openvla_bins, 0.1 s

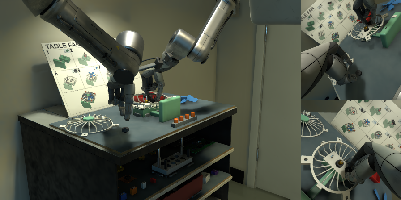R 8 -9 1180, 1 97 23, -86 -11 50, 8, tips 15 32 134, 17 64 135, 7 47 79, -11 43 70. L -78 41 966, 2 97 25, 38 22 -90, 19, tips 14 -26 134, 16 -75 135, 7 -46 80, -11 -44 71. Camera 346, -2 -97 -25

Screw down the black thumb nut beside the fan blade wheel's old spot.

128 128 128 129 171 139 0 128 129 127 128 127 127 128 128 126 128 128 127 128 128 128 128 128 128 46 128 128 128 128 128 128 128 128 128 128 128 128
